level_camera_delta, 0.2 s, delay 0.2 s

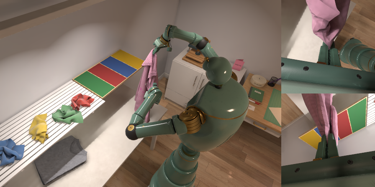R 160 786 1215, -39 91 17, -74 -19 -65, 3. L 154 1059 993, -2 87 48, 94 18 -29, 2. Base. Camera 2302, 5 70 71, 100 -8 0

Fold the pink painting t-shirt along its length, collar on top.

R512509511487527506502 L474459469485505508498 B500500500
